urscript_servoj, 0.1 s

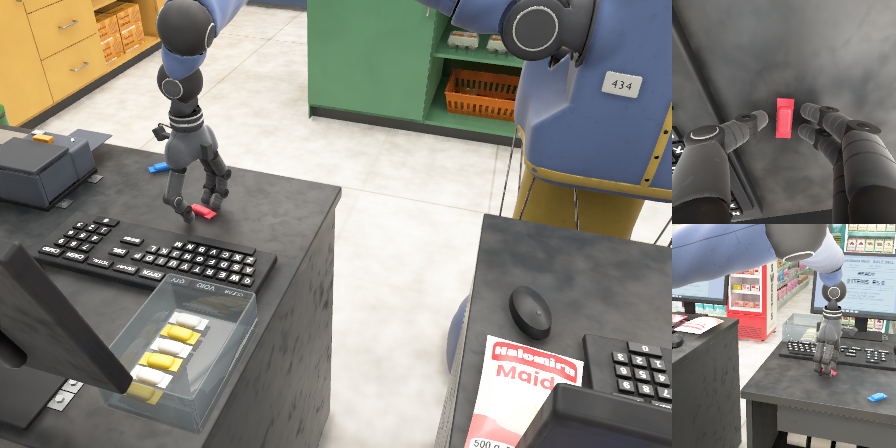R joints 5 107 -17 99 -75 15 -67, 512 -817 24, 0 0 -100, -96 27 0, 42, tips 0 -33 177, 15 31 178, -15 31 178. Torso joints 518. Camera 1312 -305 676, -77 -22 -60, -29 96 2
servoj([0.0836, 1.8698, -0.3044, 1.7216, -1.3140, 0.2555, -1.1747])
rq_move(185)
set_thumb([0.000, -0.033, 0.177])
set_index([0.015, 0.031, 0.178])
set_middle([-0.015, 0.031, 0.178])
set_torso([0.518])

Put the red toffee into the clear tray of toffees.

servoj([0.0555, 1.8915, -0.3160, 1.7263, -1.2671, 0.2698, -1.1624])
